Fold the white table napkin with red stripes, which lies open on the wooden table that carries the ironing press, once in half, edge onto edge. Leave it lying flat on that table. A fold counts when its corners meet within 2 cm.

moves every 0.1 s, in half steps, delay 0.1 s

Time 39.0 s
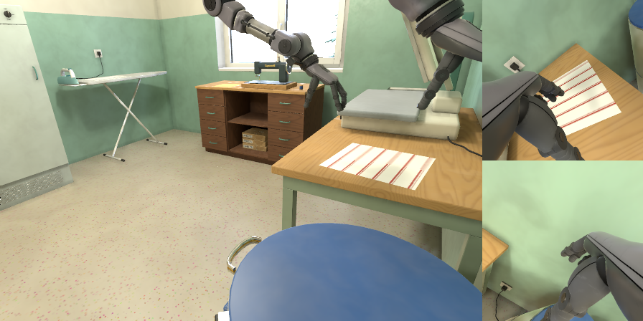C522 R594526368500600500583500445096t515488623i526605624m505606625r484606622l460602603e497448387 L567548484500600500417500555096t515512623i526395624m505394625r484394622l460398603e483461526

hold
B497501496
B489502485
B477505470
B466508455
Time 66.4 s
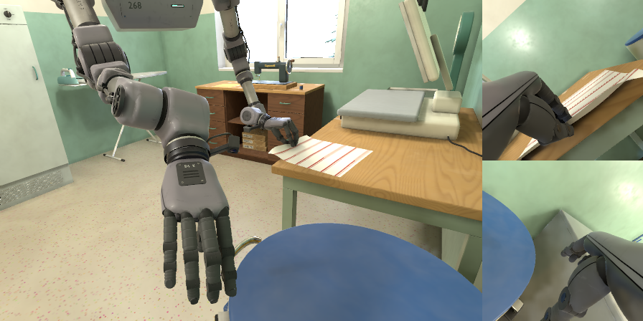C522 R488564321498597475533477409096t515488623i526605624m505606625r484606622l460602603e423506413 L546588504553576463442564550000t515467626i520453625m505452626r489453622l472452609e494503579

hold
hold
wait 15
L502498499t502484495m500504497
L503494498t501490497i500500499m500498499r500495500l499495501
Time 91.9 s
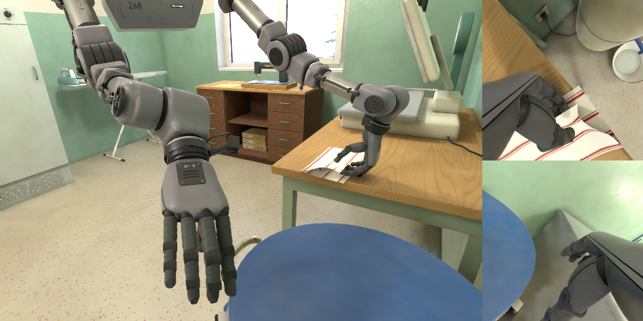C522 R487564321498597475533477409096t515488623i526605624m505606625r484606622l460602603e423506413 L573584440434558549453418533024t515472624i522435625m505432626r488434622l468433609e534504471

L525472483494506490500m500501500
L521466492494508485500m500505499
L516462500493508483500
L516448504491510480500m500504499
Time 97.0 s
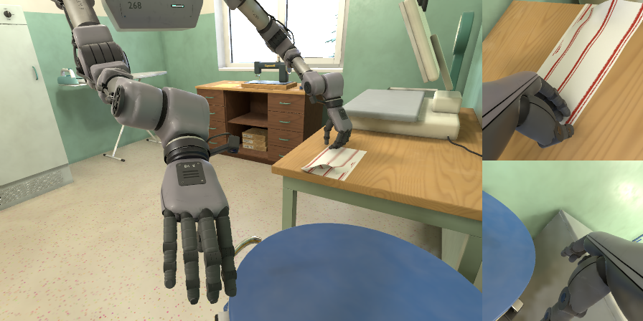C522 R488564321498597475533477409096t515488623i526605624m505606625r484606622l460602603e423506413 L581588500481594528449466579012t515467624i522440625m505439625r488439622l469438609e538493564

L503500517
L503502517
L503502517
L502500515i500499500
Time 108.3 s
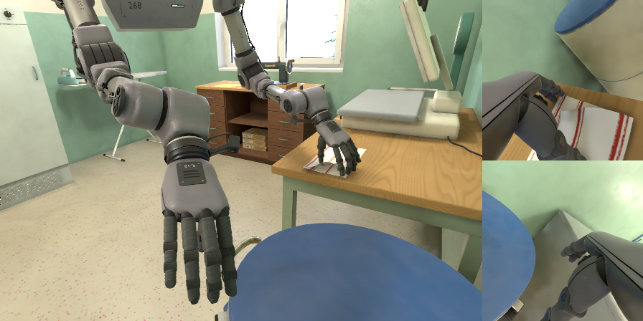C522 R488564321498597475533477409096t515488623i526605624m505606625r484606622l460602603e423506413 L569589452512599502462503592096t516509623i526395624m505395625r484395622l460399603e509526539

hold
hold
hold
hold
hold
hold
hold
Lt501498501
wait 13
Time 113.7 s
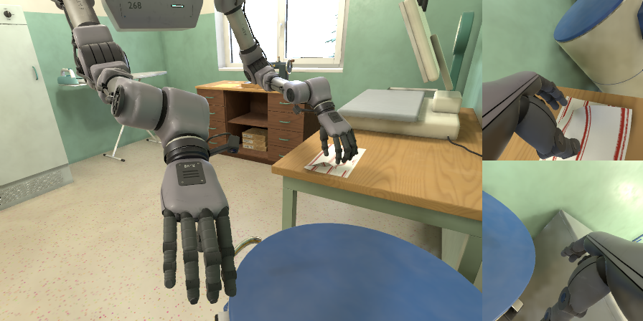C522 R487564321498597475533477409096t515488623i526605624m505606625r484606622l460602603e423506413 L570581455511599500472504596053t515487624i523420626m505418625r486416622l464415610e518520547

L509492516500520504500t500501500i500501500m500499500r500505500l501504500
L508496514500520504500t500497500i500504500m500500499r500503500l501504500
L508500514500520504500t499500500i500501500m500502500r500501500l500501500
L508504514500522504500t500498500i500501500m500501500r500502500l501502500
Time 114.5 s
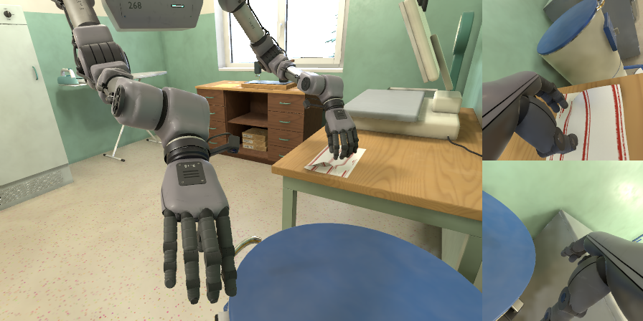C522 R487564321498597475533477409096t515488623i526605624m505606625r484606622l460602603e423506413 L573581460506600497498503600045t515482624i523423625m505421625r486421622l465420610e530511551

hold
hold
hold
L503504498
L507508496503498501500
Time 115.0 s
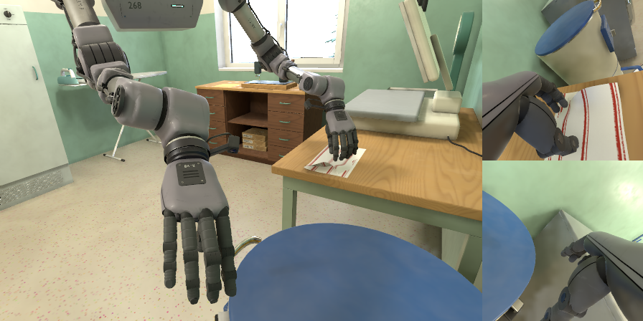C522 R487564321498597475533477409096t515488623i526605624m505606625r484606622l460602603e423506413 L573582460506600497499503600048t515484624i523422626m505421625r486421622l465421610e530511551

L508514493503496501500
L505516493503496501500
L503518494
L504516495500498500500
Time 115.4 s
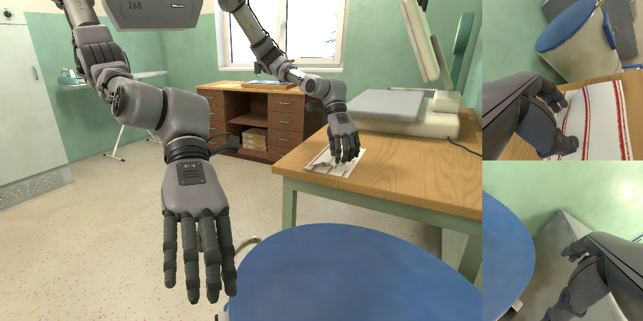C522 R487564321498597475533477409096t515488623i526605624m505606625r484606622l460602603e423506413 L574585459505600499497501600048t515484624i523422626m505421625r486421622l465421610e529514547

L502514496
L501514497
L501510497
L501506497
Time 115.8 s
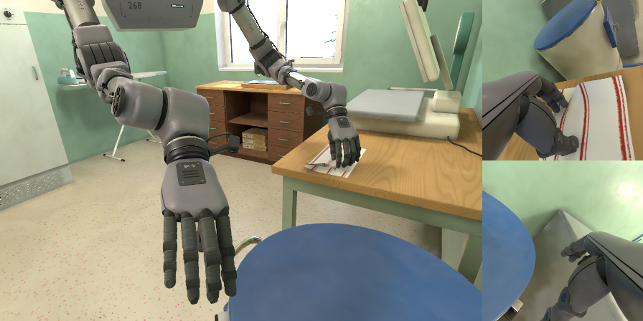C522 R487564321498597475533477409096t515488623i526605624m505606625r484606622l460602603e423506413 L575588458505600498496502600048t515484624i523422626m505421625r486421622l465421610e528516545

hold
hold
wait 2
L500502500
L500504500
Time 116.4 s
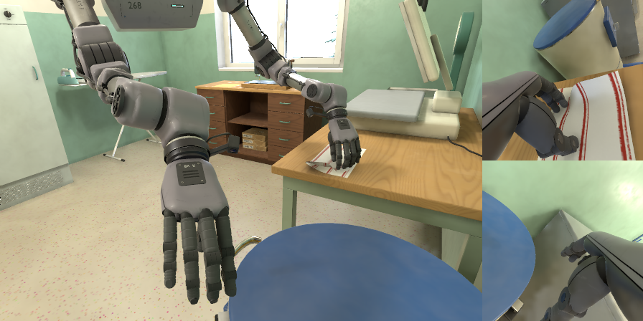C522 R487564321498597475533477409096t515488623i526605624m505606625r484606622l460602603e423506413 L575588457505600498496502600048t515484624i523422626m505421625r486421622l465421610e527516544

L500506500
hold
L498506501
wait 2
L500506500t500503501i500496500m500497501r500497500l499497500
L499506498t500508500i501492499m500493500r499493500l499496500
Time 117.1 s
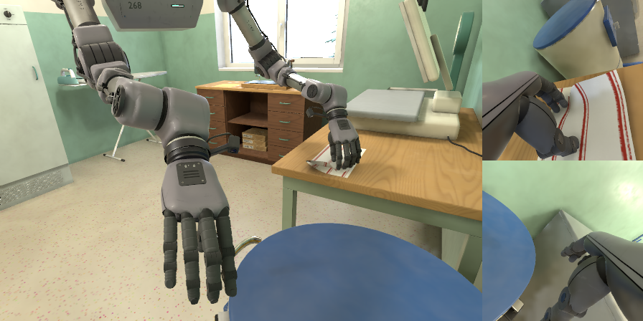C522 R488564321498597475533477409096t515488623i526605624m505606625r484606622l460602603e423506413 L575589457505600499496501600049t515485624i523422625m505421625r486421622l465420610e527516544

L500506496499500503500t499513500i501487499m500490500r499490500l498492500
L500504496500500504500t499516499i501490500m500491500r499491500l498492499
L500504496t499515499i500495500l499495499
L500504496t500510499l500498499
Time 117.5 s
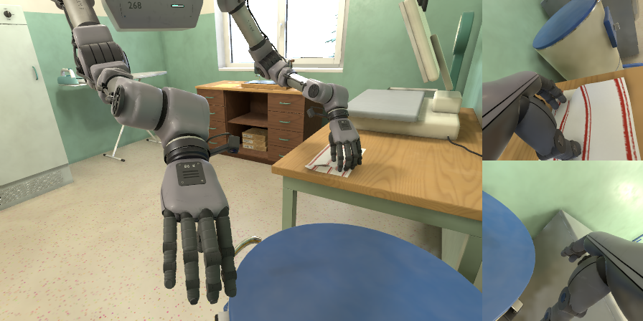C522 R487564321498597475533477409096t515488623i526605624m505606625r484606622l460602603e423506413 L575589456503600499496501600073t514498624i525409625m505411625r485411622l463411609e527517542

L499504494i500501500
L499504494t501502500m500498500
L499504494t501500500m500497500
L500504496t501498500m500496500
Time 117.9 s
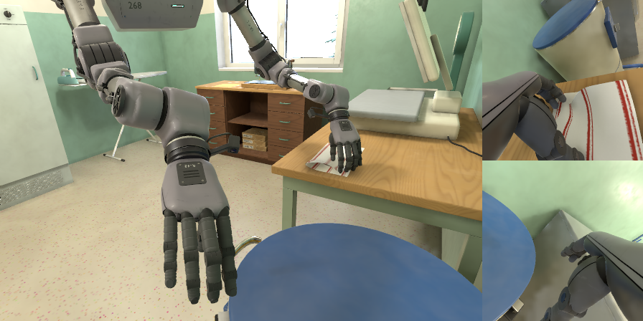C522 R488564321498597475533477409096t515488623i526605624m505606625r484606622l460602603e423506413 L575589455503600499496501600078t514504624i524410625m505412625r485409622l464413610e527517541

L500504496t501496501i500498501
Lt501495501
Lt500495501m500500501
Lt500495501i500501500m500501500r500502500l500498500
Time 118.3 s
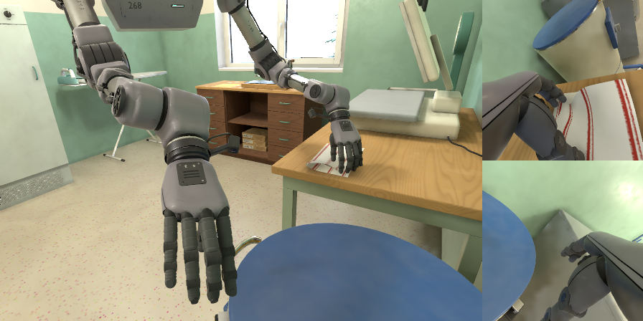C522 R488564321498597475533477409096t515488623i526605624m505606625r484606622l460602603e423506413 L575589454503600499496501600079t515502624i524410626m505408625r485409622l464413610e527518540

Lt500491501i500504500m500502500r500505500l500501500
Lt500487501i500506500m500503500
Lt500487501i500506500m500503500
Lt501488501i500505500m500503500r500502500l500501500
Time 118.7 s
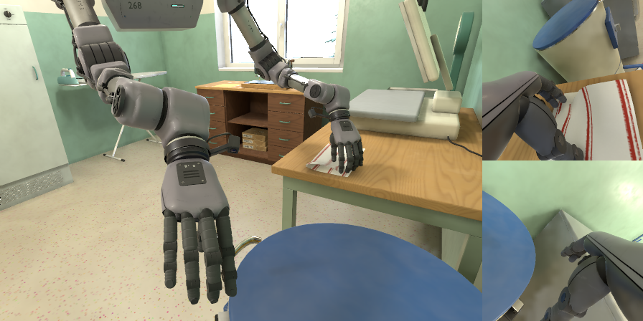C522 R488564321498597475533477409096t515488623i526605624m505606625r484606622l460602603e423506413 L575589454503600499496501600070t514497625i524413626m505410625r486414622l464414610e527518540

Lt501492500i500504500r500503500l500502500
L497504499t501496500i500502500r500503500l501503500
Lt501498500m500501500r500503500
Lm500502500r500503500l501503500
Lm500501500r500502500l500501500
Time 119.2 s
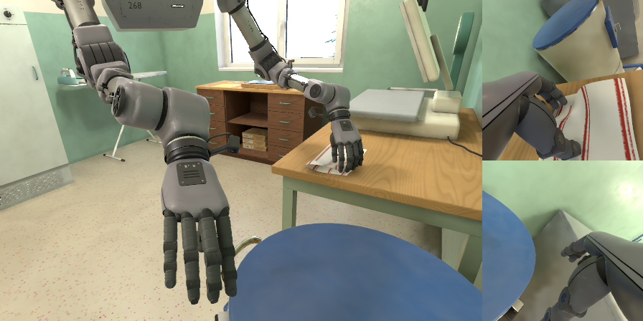C522 R488564321498597475533477409096t515488623i526605624m505606625r484606622l460602603e423506413 L575589454503600500496501600063t515492625i524416626m505413625r486418622l465418610e527518540

L497504499500500500500t500505500i501494500m500495500r500494501l499495499
L498504497501500497500t500514499i501485500m500486500r499484501l497488497
L497504495500498496500t500519498i502482500m500482500r498480500l496481494
L497504495500498496500t501516498i501485499m500486500r499485499
L499504494500496496500t501510498i501488497r499490499
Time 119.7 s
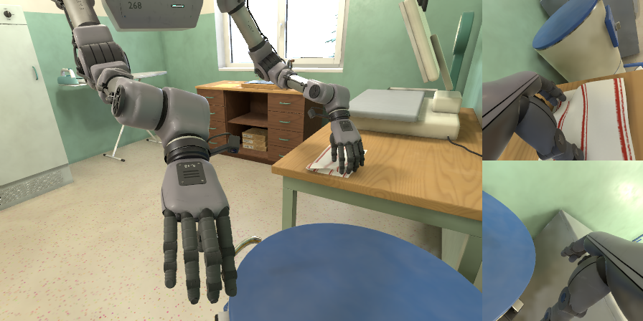C522 R488564321498597475533477409096t515488623i526605624m505606625r484606622l460602603e423506413 L575589454505600500496501600093t515507624i525401626m505398626r485401623l461403606e526519540

L500502493500496493500t500503500i501491497l499497499
L500502493500496493500r500497500
L501502495501494495500i500499500
L502502496501494495500i500503502
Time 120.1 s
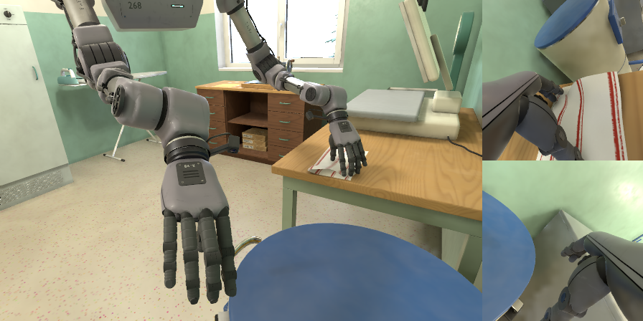C522 R487564321498597475533477409096t515488623i526605624m505606625r484606622l460602603e423506413 L575589452509600500494501600096t515513622i526391623m505394625r484394622l461399604e524520539

L501502495501494495500
L501504495501496497500i500503501
L504504495500494500500
L504504495500494500500
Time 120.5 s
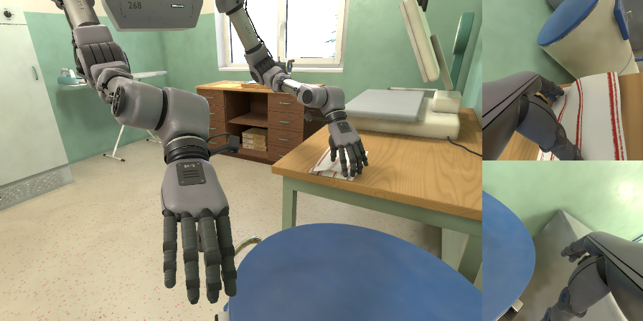C522 R487564321498597475533477409096t515488623i526605624m505606625r484606622l460602603e423506413 L575589451512599500490501599096t515513622i526394624m505394626r484394622l461399604e522522538

L504504495502494499500
hold
Lt501499501
L500504500t500499501i500498499
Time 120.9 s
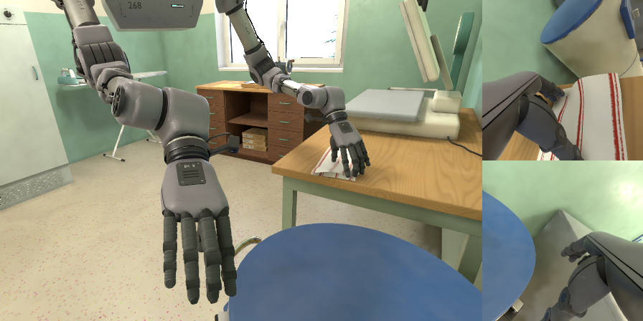C522 R487564321498597475533477409096t515488623i526605624m505606625r484606622l460602603e423506413 L576589450512599500486502599096t515513622i526396625m505394626r484394622l461399604e521522537

Li500497499
hold
hold
L500502500i500498499
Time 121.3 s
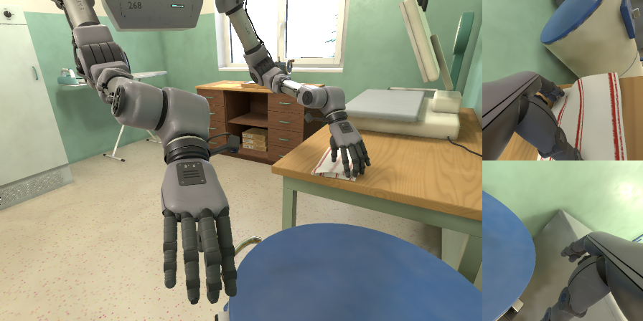C522 R488564321498597475533477409096t515488623i526605624m505606625r484606622l460602603e423506413 L576589450512599500486501599096t515513623i526395624m505394626r484394622l461399604e521522537

hold
L500504500
Li500499500
Lt501499501
hold
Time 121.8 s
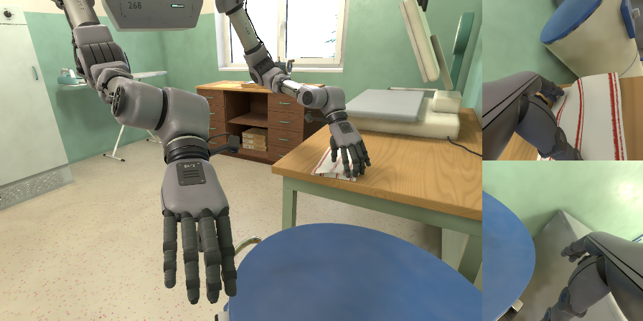C522 R488564321498597475533477409096t515488623i526605624m505606625r484606622l460602603e423506413 L576589450512599501486501599096t515513623i526394624m505394626r484394622l461399604e521522536

Lt501498501
hold
L500500500i500501500
L500498500
L500494500
L500484500
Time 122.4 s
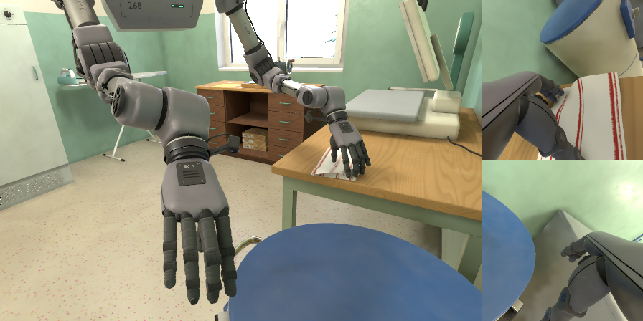C522 R487564321498597475533477409096t515488623i526605624m505606625r484606622l460602603e423506413 L576589450512599501486501599096t516511623i526394624m505394625r484394622l461399604e521522536

L500472500t500501500
L501462506498496501500
L502456515498494501500
L502462531498492504500
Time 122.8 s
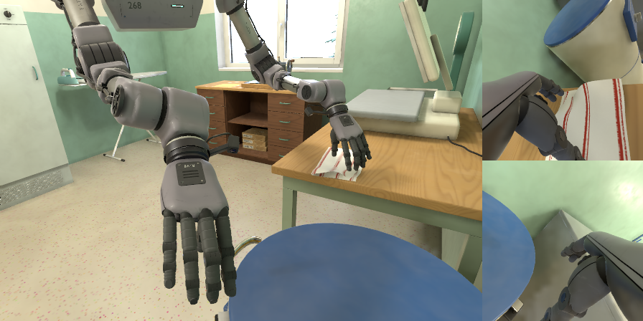C522 R487564321498597475533477409096t515488623i526605624m505606625r484606622l460602603e423506413 L576583451512599501484501599096t516512623i526394624m505394625r484394622l461399604e523521539

L502470543496490505500
L502480552496488505500
L502488555495488503500
L501494553497490502500
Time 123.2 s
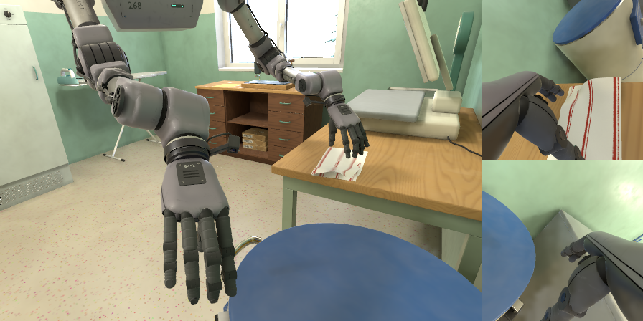C522 R488564321498597475533477409096t515488623i526605624m505606625r484606622l460602603e423506413 L577577461509600498476504597096t516512623i526394624m505394625r484394622l461399604e529510554

L500498551498492504500
L500500539
L502500527498498501500
L500500512
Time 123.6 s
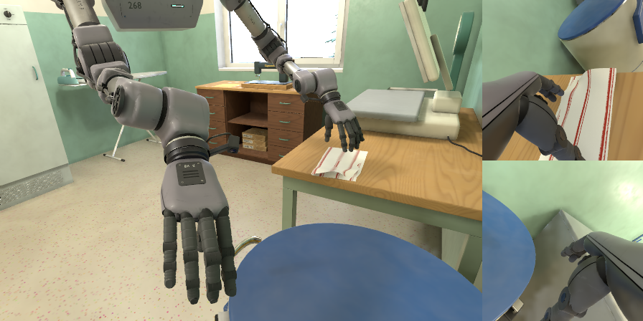C522 R488564321498597475533477409096t515488623i526605624m505606625r484606622l460602603e423506413 L577576469508600498472505596096t516512623i526394624m505394626r484394622l461399604e532503561

hold
hold
hold
L502500508501498502500t499496502i499508502m500503500r500503500l501503502
L504500519t499492502i499512502m500507500r501506500l501506503
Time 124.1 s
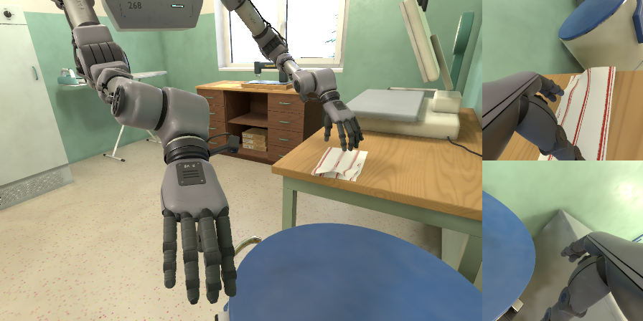C522 R487564321498597475533477409096t515488623i526605624m505606625r484606622l460602603e423506413 L577576470508600497472505596096t516512623i526394624m505394626r484394622l461399604e532501563

L506500534503498501500t500489501i499513501m500509500r501509500l502508504
L506500543504498502500t500488501i499511500m500510500r501510500l502508504
L507502544504496502500i499510500m500511500r501511500l502509503
L508502546505496501500i499510500m500511500r501511500l502510502
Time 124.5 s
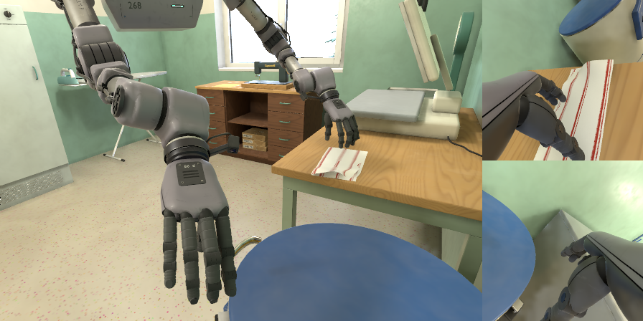C522 R487564321498597475533477409096t515488623i526605624m505606625r484606622l460602603e423506413 L578576478506600499470502595072t515497626i524412626m505407625r485407622l463410609e537492567

L508504546506496503500t500498498i499510500m500511500r501511500
L508504546506496503500t500495499i500504500m500511500r501511500l501505500
L508506546506494503500t500492500i500503500m500505500r500505500l501503500
L507510544507494505500t500491500m500505500r500504500l501503500
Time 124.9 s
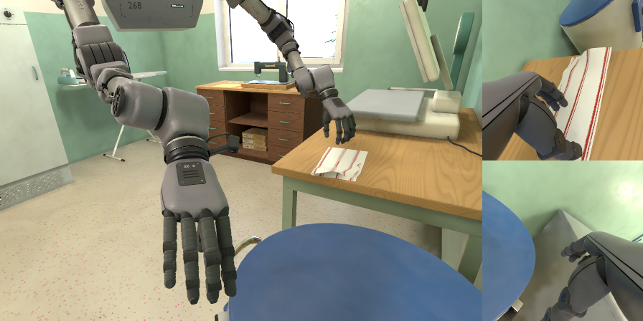C522 R488564321498597475533477409096t515488623i526605624m505606625r484606622l460602603e423506413 L580577487505600503468498595059t515493625i523420626m505419626r486419622l465418610e540485569

L506514543508492507500t500497500i500504500m500501500
L508518542510490506500t500501500i500501500m500502500l500500499
L507526533510490506500t500500499l500501500
L505534525509492504500t500499500
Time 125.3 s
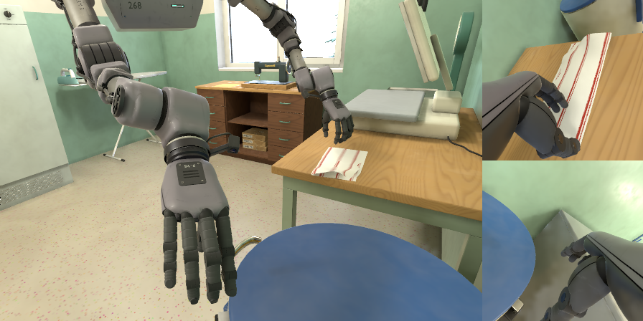C522 R488564321498597475533477409096t515488623i526605624m505606625r484606622l460602603e423506413 L581580495501600510462491592052t515489625i523423626m505421626r486421622l465420609e543480570

L503534512505496504500t500494499i500502499m500502499
L499528505t500497500i500499500m500500499
L499520503i500499500
L500514500m500499500
